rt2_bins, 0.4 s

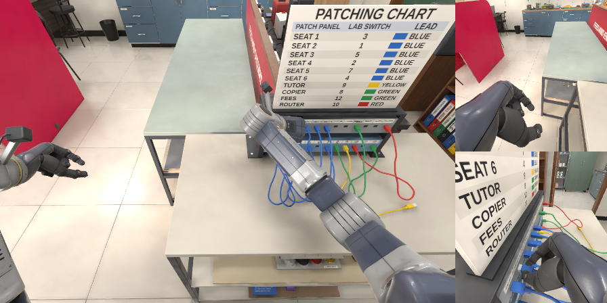R 675 -205 998, 61 -9 -78, -5 -100 7, 1, tips 16 35 124, 16 57 127, 7 45 63, -10 43 55, -22 42 51. L 457 370 1063, 28 -45 -85, -85 -53 0, 15, tips 15 -26 124, 15 -68 126, 6 -43 74, -10 -40 66, -21 -39 60. Base. Head 0 47. Camera 113 1 1493, 68 0 -73, 0 -100 0

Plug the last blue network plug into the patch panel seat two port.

0 137 131 129 128 127 118 255 129 134 123 130 122 121 128 128 128 128 127 129 128 128 128 128 128 128 128 128 128 214 128 128 128 128 128 128 128 128 128 128 128 128 128 128 128 128 128 128 128 128
